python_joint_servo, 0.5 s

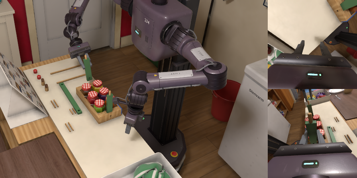R joints 95 77 -119 121 -23 35 -120, 390 -113 186, 0 89 -45, 99 -6 -13, 29. L joints 121 79 -129 116 -74 10 -104, 393 330 139, 0 -18 -98, -76 -63 11, 55. Torso joints 691. Base. Camera 1030 1237 1280, -44 -63 -64, -85 53 7
right.servo_j([1.664, 1.352, -2.079, 2.105, -0.404, 0.616, -2.095])
right.gripper.move(0.029)
left.servo_j([2.112, 1.371, -2.250, 2.025, -1.284, 0.169, -1.809])
left.gripper.move(0.055)
torso.move(0.691)
base.move(0.000, 0.000, 0.000)

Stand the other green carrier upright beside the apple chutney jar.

right.servo_j([1.616, 1.315, -2.092, 2.080, -0.330, 0.614, -2.242])
right.gripper.move(0.000)
